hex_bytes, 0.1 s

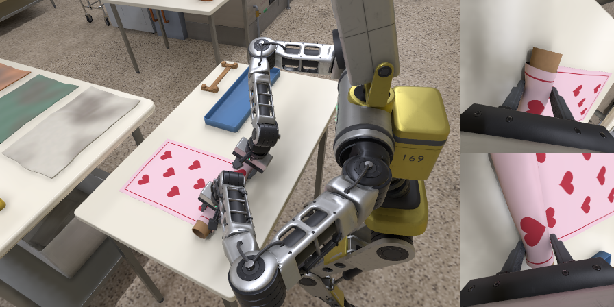R -61 816 719, -38 90 22, -78 -43 45, 50. L -157 816 556, -37 90 22, -78 -43 45, 50. Base. Camera 1668, -9 71 70, 99 13 0

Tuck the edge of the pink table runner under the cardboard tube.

8088158058BC8118059197FD8148048BA811808923800800800
